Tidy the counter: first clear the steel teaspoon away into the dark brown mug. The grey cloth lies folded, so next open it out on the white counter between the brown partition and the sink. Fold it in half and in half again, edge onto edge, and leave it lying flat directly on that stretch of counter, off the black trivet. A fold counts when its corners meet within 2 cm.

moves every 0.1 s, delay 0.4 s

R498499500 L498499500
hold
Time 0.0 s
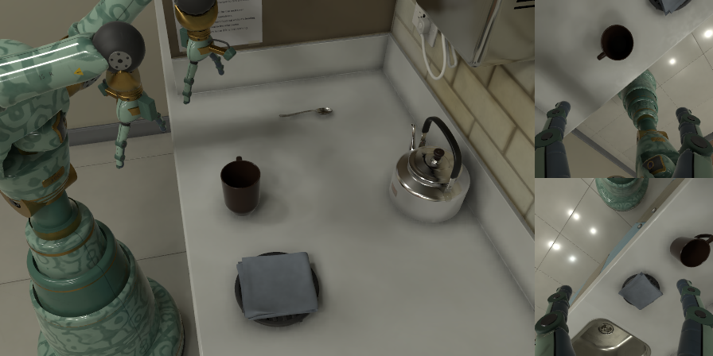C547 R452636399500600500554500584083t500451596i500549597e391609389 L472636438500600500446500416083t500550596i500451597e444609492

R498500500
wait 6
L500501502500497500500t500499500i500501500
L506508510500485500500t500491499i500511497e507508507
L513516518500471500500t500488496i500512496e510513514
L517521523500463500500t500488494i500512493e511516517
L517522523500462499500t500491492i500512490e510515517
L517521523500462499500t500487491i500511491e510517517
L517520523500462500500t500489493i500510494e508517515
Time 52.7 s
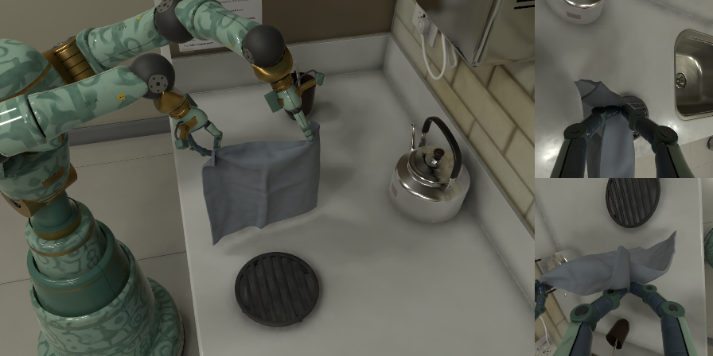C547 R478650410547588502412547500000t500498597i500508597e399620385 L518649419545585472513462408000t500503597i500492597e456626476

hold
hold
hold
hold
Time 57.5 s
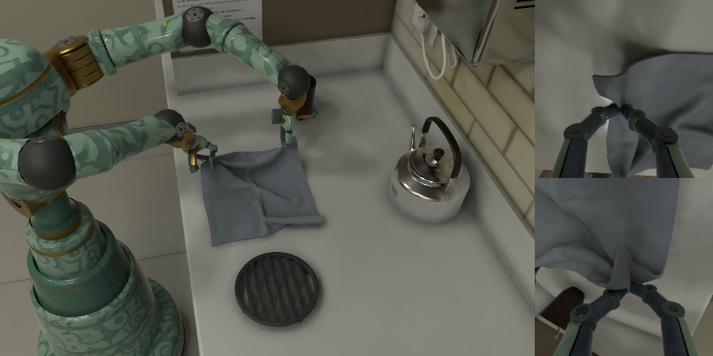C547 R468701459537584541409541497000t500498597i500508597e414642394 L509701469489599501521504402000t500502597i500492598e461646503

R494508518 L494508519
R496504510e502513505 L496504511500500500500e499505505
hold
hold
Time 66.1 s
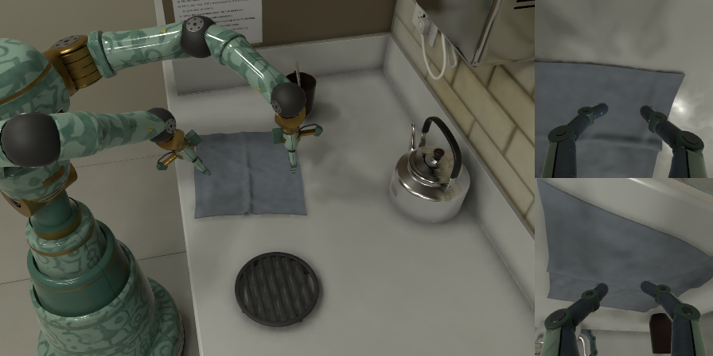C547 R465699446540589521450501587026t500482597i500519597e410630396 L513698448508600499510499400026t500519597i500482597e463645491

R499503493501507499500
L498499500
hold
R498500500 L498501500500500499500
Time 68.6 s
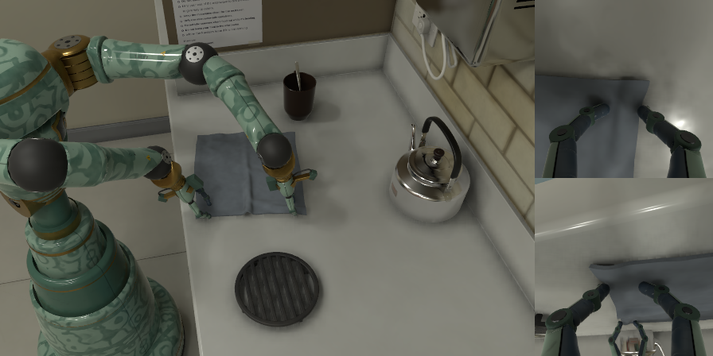C547 R468714431553585503494500600021t500484597i500515596e412640391 L514714433525597501505500400019t500514596i500485596e464653478

Rt500506499i500496500 Lt500496501
Rt500507499i500496500 Lt500496501i500503501
Ri500496500 Lt500496500i500503501
Ri500496500 Lt500495500i500504501
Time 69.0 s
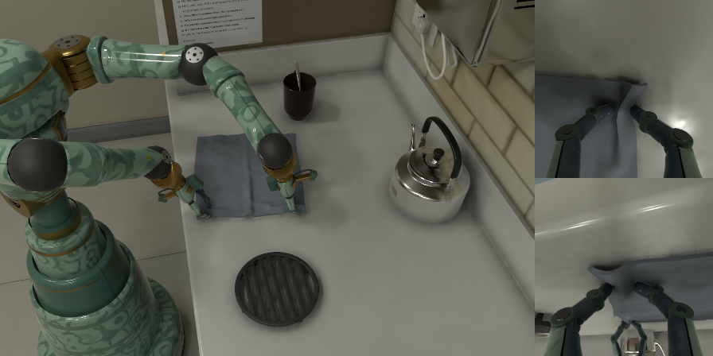C547 R468714431553585502495501600015t500486597i500512596e412640391 L514714433525597501505500400009t500509596i500489596e464653478

Rt500507499i500496500 Lt500494500i500505500
Ri500496500 Lt500495500i500501500
Rt500507499i500501500 Lt500493496i500510496
Rt500507499 Lt500487493i500519491
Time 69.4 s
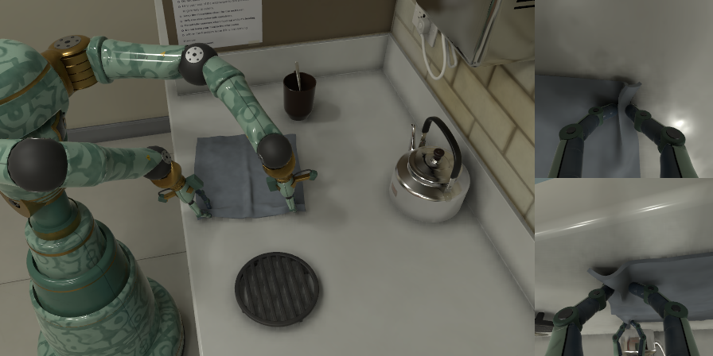C547 R468714431553584502495501600010t500487597i500508596e412640391 L514714433525597501505500400005t500506597i500490597e464653478

Rt500507499 L499502502t500484490i500524487
Rt500508499
R498503503
Rt500508499
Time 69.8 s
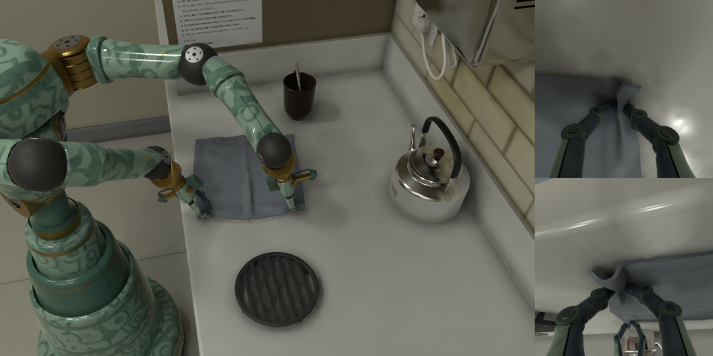C547 R468714431554584502495501600006t500489597i500506597e412639391 L514714433525597501505500400003t500504597i500490597e464653478

Rt500508498
R499503502t500509498
hold
Rt500508499
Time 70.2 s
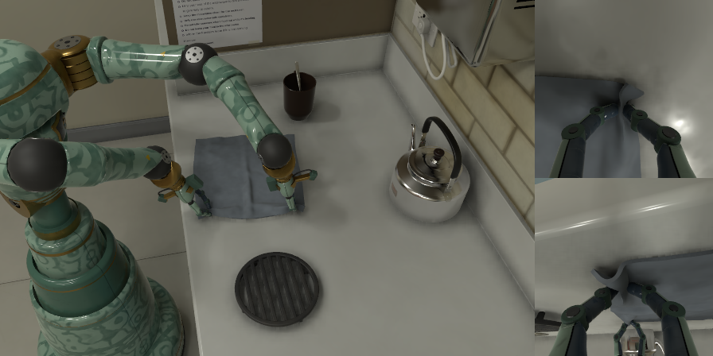C547 R468714431554584502495501600005t500492598i500508597e412639391 L514714433525597501505500400002t500504597i500491597e464653479

Rt500508499i500499500
Rt500508496i500491497
Rt500514492i500482492
Rt500517489i500477487
R498503502i500478488
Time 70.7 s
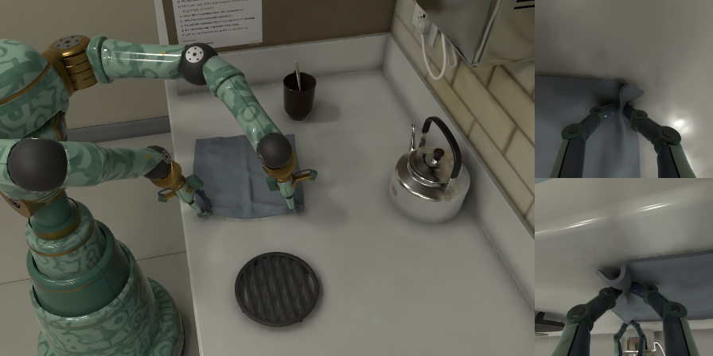C547 R468714431553584502495501600003t500495598i500509597e412639391 L514714433525597501505500400002t500504597i500491597e464653479

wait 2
R498498495 L499497495
R499494488 L499492487501500499500
R500493477t500515492i500481491 L499492477501500497500
R499492471501501500500t500511495i500487495e489499479 L498492472500500496500
R498486481t500510496i500489496e490499482 L498486481500500496500
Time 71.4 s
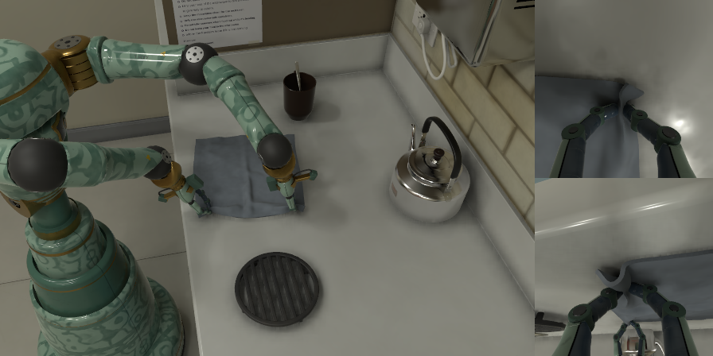C547 R468714431553584502495501600001t500496597i500508597e412639391 L514714433525597501505500400002t500504597i500491597e464653479

R498478497t500510495e493493492 L498477497500500498500
R498473514 L497473515498500501500
R498473525500500498500 L497473526497500504500
R497475531501499497500 L497474533495501506500
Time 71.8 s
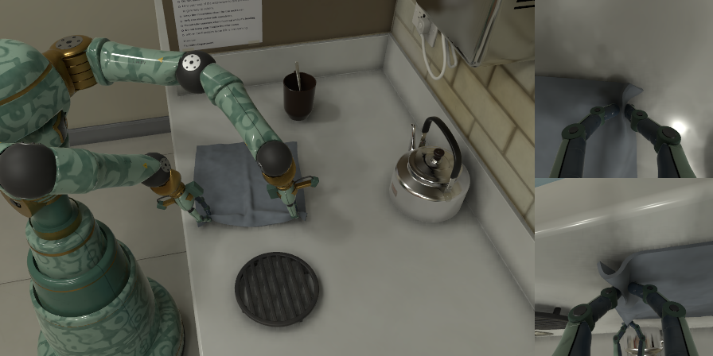C547 R468711421553585503495499600001t500496598i500508597e408638384 L515711424528596502505501400002t500504597i500492597e462653469

R496477533501499496500 L497476536495501507500
R496481535501500496500 L496481536495501507500
R496487534501500496500 L496487535495501507500
R496495532501500497500 L497495534495501507500
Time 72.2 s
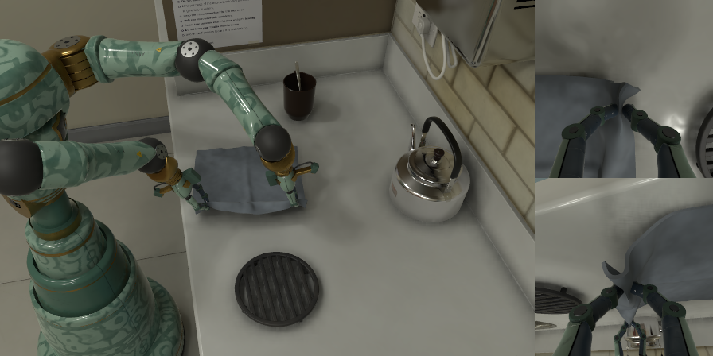C547 R468700428554584503495499600001t500496598i500509597e407632387 L514700430526597499505498400002t500504597i500492597e463646481

R496503531501500497500e509503522 L497503534495500507500
R497511531501500496500e511508525 L497511533495500506500
R497517531501500496500e513519520 L497517532495501506500
R496521530501500497500e515532514 L497520531495501506500
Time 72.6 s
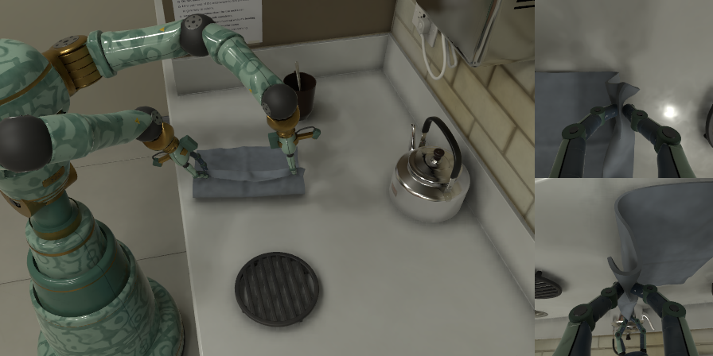C547 R467694441558581505494498600001t500496598i500509597e409629393 L513693444517598492504491401001t500504597i500492597e462644493

R496522528501500497500e514537513 L497521529495501506500
R496520524501500497500e511536512 L497520526497500505500
R497518520e508532511 L497518521498500503500
R498515515 L497515516
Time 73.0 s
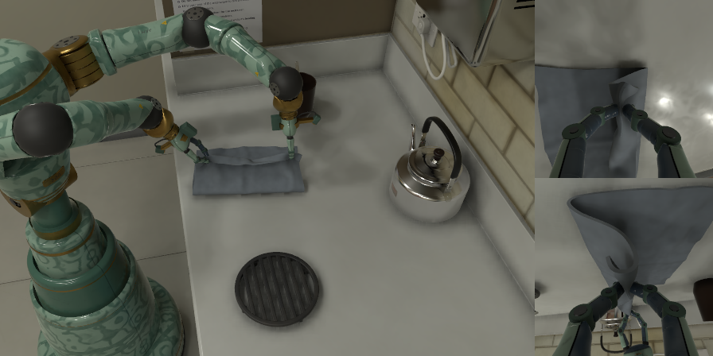C547 R466698454562578506494497600001t500496598i500509597e413633403 L512697458507598484504483401001t500504597i500492597e461648505

R497513511e503525505 L498513511
R497508506 L498507506
hold
hold
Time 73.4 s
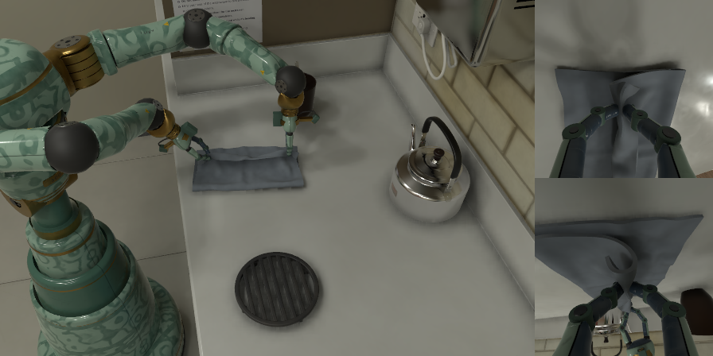C547 R465707466565576507494496600001t500496598i500509597e418649409 L512707469500598478505478403001t500504597i500492597e459653513

L498499500
Rt500509495
Rt500504497i500494497 Lt500491494i500515492
Rt500493498i500503499 Lt500504498i500501498
